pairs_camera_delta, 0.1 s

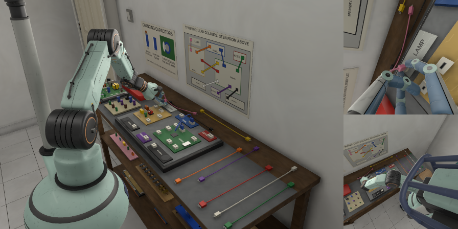R -38 -77 1563, 68 40 61, -58 81 11, 29, tips 0 29 102, 17 9 147, -17 10 147. Base. Camera 758, -8 -87 -49

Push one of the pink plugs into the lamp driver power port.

position x=+0 y=-4 z=-3 rotation rx=-0.3 ry=-0.7 rz=-1.3 grip=-1 thumb thumb_x=+0 thumb_y=+0 thumb_z=-1 index index_x=-2 index_y=+1 index_z=+0 middle middle_x=+0 middle_y=+0 middle_z=+0 | base forward=+0 left=+0 turn_left=+0.0
